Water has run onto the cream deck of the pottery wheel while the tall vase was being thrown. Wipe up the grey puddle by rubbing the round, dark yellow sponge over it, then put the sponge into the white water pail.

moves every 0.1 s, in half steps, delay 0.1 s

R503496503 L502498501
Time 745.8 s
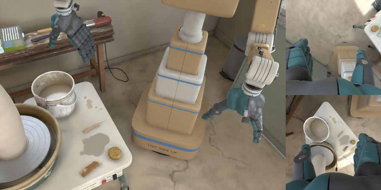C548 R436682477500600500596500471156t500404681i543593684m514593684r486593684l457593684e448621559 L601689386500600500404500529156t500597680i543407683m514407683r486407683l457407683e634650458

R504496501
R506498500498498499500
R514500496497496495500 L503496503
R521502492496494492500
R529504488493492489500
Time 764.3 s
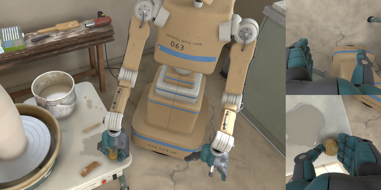C548 R488794411500600500600500506043t500457681i543525684m514525684r486525684l457525684e501737493 L604788393503599512404500529156t500597680i543407683m514407683r486407683l457407683e635740459

Rt500501500i500495500m500495500r500495500l500495500
Ri500494500m500494500r500494500l500494500
Rt500501499i500494499m500494499r500494499l500494499
Ri500493499m500493499r500493499l500493499
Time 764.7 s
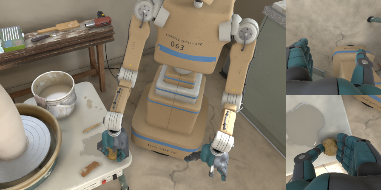C548 R488793411500600500600500506041t500455681i543522684m514522684r486522684l457522684e501737493 L604788393503599512404500529156t500597680i543407683m514407683r486407683l457407683e635740459

Rt500501499i500493499m500493499r500499499l500493499
Rt500501500
Rt500501500i500494500m500494500l500494500
Rt500501500
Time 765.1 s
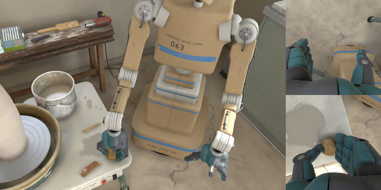C548 R488793411500600500600500506039t500452681i543518684m514518684r486518684l457518684e501737493 L604788393503599512404500529156t500597680i543407683m514407683r486407683l457407683e635740459

Rt500501500i500494500m500494500l500494500
Rt500501499i500493499m500493499l500493499
Rt500500499
Ri500493499m500493499l500493499
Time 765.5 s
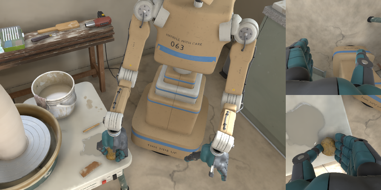C548 R488793411500600500600500506040t500450681i543516684m514516684r486516684l457516684e501737493 L604788393503599512404500529156t500597680i543407683m514407683r486407683l457407683e635740459

Rt500501500
Rt500501500
Rt500501500
Rt500501500i500494500m500494500l500494500
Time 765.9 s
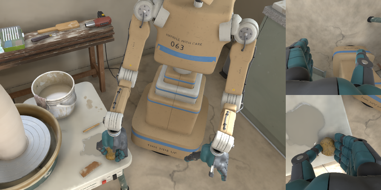C548 R488793411500600500600500506041t500447680i543514684m514514684r486514684l457514684e501737493 L604788393503599512404500529156t500597680i543407683m514407683r486407683l457407683e635740459

Rt500501500
Rt500506500i500497499m500497499r500497499l500497499
Rt500514498i500495497m500495497r500495497l500495497
Rt500519498i500492497m500492497r500492497l500492497
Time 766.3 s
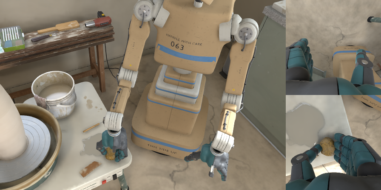C548 R488793411500600500600500506040t500447680i543513684m514513684r486513684l457513684e501737493 L604788393503599512404500529156t500597680i543407683m514407683r486407683l457407683e635740459

Rt500518497i500493497m500493497r500493497l500493497
Rt500516498i500493498m500493498r500493498l500493498
Rt500514497i500493498m500493498r500493498l500493498
Rt500513498m500493498
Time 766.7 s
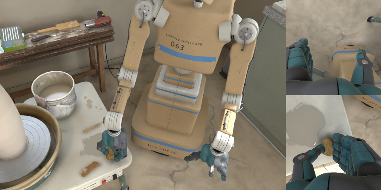C548 R488793411499600500600501506026t500457679i543508682m514508682r486508682l457508682e501737493 L604787393503599512404500529156t500597680i543407683m514407683r486407683l457407683e635740459

Rt500513498i500493499m500493499r500493499l500493499
hold
hold
R499500502t500510499i500503500m500503500r500503500l500503500
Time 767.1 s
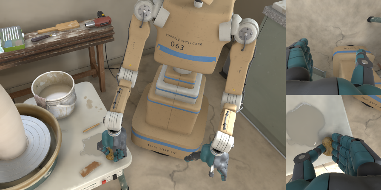C548 R488793411499600500600501506020t500460679i543505683m514505683r486505683l457505683e501737493 L604788393503599512404499529156t500597680i543407683m514407683r486407683l457407683e635740459

R497500503t500506501i500516501m500516501r500516501l500516501
R492502504t500503501i500521500m500522500r500521500l500521500
R489502507t500503501m500518499r500518499
R487500506i500515500m500520499r500520499l500515500
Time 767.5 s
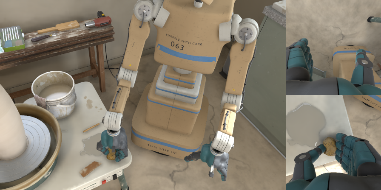C548 R486794411499600500600501506036t500460680i543522684m514522684r486522684l457522684e500737493 L603788393503599512404499529156t500597680i543407683m514407683r486407683l457407683e635740459

R485498506t500504501m500517499r500517499
R485498506t500505500m500514499r500514499
R485498508
R485498506m500499499r500499499
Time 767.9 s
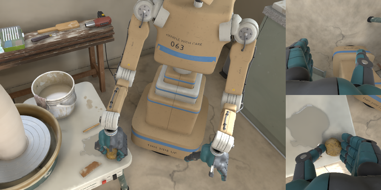C548 R483794412500600500600500506051t500462681i543538684m514538684r486538684l457538684e497737494 L603787393503599512404499529156t500597680i543407683m514407683r486407683l457407683e635740459

R487498506t500507498i500493499m500494499r500494499l500493499
R492498504t500512497i500490499m500491499r500491499l500490499
R495498503t500515496i500491499m500491499r500491499l500491499
Rt500511497
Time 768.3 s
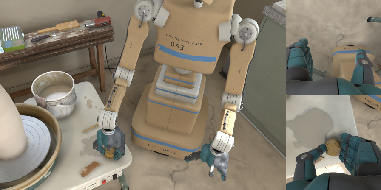C548 R481794413500600500600500506042t500465680i543534683m514534683r486534683l457533683e496737494 L604787393503599512404500529156t500597680i543407683m514407683r486407683l457407683e635740459

Rt500507498
Rt500503500
Rt500501501
R499498502t500499501i500498500m500498500r500498500l500498500
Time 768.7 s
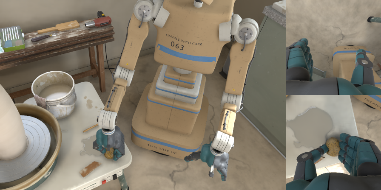C548 R481794413500600500600500506036t500468679i543531683m514531683r486531683l457531683e496737494 L604788393503599512404500529156t500597680i543407683m514407683r486407683l457407683e635740459

R497498501t500499500i500499500m500499500r500499500l500499500
R493498502
R487496500
R483496501t500501500
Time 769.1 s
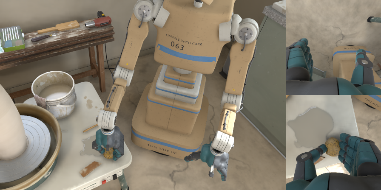C548 R480794413500600500600500506040t500465680i543531683m514531683r486531683l457531683e495736494 L603788393503599512404500529156t500597680i543407683m514407683r486407683l457407683e635740459

R479498499
R477498499
R477496499t500502500i500499500m500499500r500499500
R474496502l500499500
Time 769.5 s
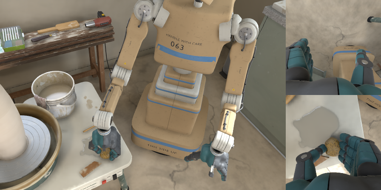C548 R475794412500600500600500506041t500464680i543531683m514531683r486531683l457531683e492735494 L603787393503599512404500529156t500597680i543407683m514407683r486407683l457407683e635740459

R476498503
R476498503
R475496505
R475498506
